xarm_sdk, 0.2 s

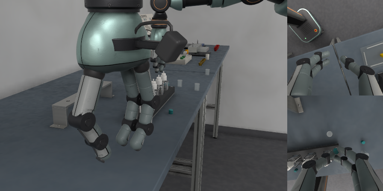R 375 -456 946, 1 -1 -100, -37 -93 1, 0, tips 0 -9 145, 12 13 147, -12 2 144. L 420 333 1013, 0 0 -100, 60 80 0, 26, tips 0 22 146, 12 -21 146, -12 -21 147. Base. Camera 374 656 1164, 5 -96 -28, -100 -5 0
right.set_servo_cartesian([374.7, -455.8, 945.9, 179.6, -0.7, -21.7])
right.set_gripper_position(0)
right.move_thumb(0.0, -8.9, 144.9)
right.move_index(11.5, 13.4, 147.2)
right.move_middle(-11.5, 2.3, 144.0)
left.set_servo_cartesian([420.5, 332.7, 1013.0, -180.0, 0.0, 143.1])
left.set_gripper_position(174)
left.move_thumb(0.0, 21.8, 145.5)
left.move_index(11.5, -21.3, 146.1)
left.move_middle(-11.5, -20.8, 146.9)
base.move(0.0, 0.0, 0.0)

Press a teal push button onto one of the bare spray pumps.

right.set_servo_cartesian([370.2, -404.3, 968.9, 179.8, 0.0, -21.2])
right.move_thumb(0.0, -1.4, 141.8)
right.move_index(11.5, 3.1, 143.2)
right.move_middle(-11.5, 0.9, 143.1)
left.set_servo_cartesian([421.1, 332.6, 1012.8, -179.9, 0.1, 143.1])
left.set_gripper_position(176)
left.move_thumb(0.0, 22.4, 145.4)
left.move_index(11.5, -21.4, 146.0)
left.move_middle(-11.5, -21.4, 146.9)
base.move(0.0, -0.1, 0.0)
